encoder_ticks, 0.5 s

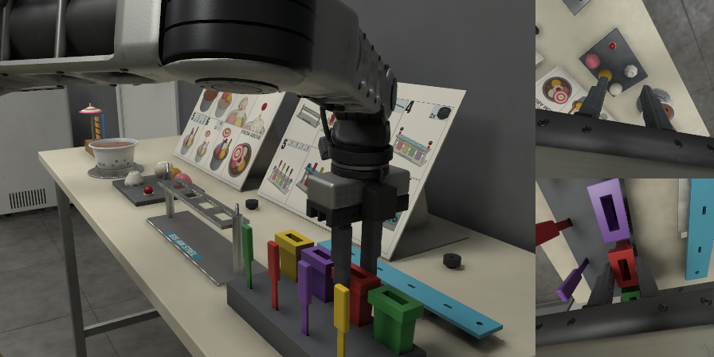R joints 103 67 -117 104 -89 74 -51, 417 -342 92, -1 0 -100, 100 -5 -1, 29. L joints 110 72 -93 104 -80 104 -108, 400 362 261, 1 0 -100, -62 78 -1, 46. Torso joints 405. Base. Camera 12 -776 374, 53 80 -27, 84 -55 -1
3215,2808,720,3234,1039,2895,1464,29,3297,2867,995,3232,1139,3230,816,46,405,0,0,2048

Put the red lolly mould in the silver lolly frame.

3315,2815,785,3252,1110,3037,1471,0,3297,2867,994,3232,1138,3229,816,46,406,0,0,2048
